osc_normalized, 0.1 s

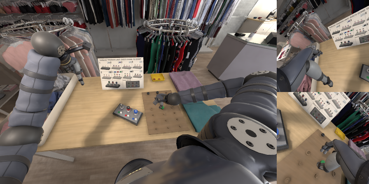R 409 -371 86, 1 1 -100, 97 -25 0, 38, tips 15 20 125, 24 74 125, 7 73 125, -10 40 66, -21 39 59. L 609 47 378, 0 0 -100, -100 0 0, 96, tips 15 12 123, 21 -106 124, 4 -106 125, -13 -107 122, -28 -104 102. Base. Camera 120 -38 684, 59 -32 -74, -47 -88 0

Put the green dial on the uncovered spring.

[-0.010, -0.069, -0.021, 0.000, 0.000, 0.000, 0.20, 0.000, 0.000, 0.000, 0.000, 0.000, 0.000, 0.000, 0.000, 0.000, 0.000, 0.000, 0.000, 0.000, 0.000, 0.000, 0.000, 0.000, 0.000, 0.000, 0.000, 0.000, -1.00, 0.000, 0.000, 0.000, 0.000, 0.000, 0.000, 0.000, 0.000, 0.000, 0.000, 0.000, 0.000, 0.000, 0.000, 0.000, 0.000, 0.000, 0.000]
